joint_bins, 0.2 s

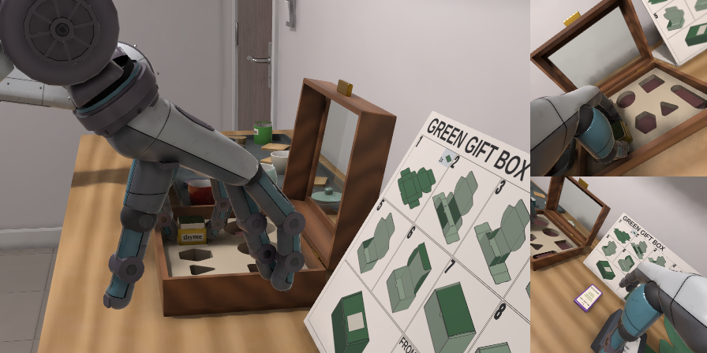R joints 96 93 -52 102 97 -65 -5, 640 -601 165, 0 0 -100, 97 26 0, 119, tips 21 -14 152, 30 130 154, 6 130 155. L joints 110 20 -78 114 44 -99 85, 672 -121 50, 1 -2 -100, -100 1 -1, 37, tips 22 -29 153, 29 -86 155, 6 -86 154. Torso joints 356. Base. Camera 582 -1235 423, 17 95 -26, 98 -17 1

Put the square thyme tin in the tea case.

128 128 128 128 128 128 128 255 128 128 128 128 128 128 128 128 128 128 128 128 128 128 128 128 65 128 137 129 128 122 129 128 125 128 128 128 128 128
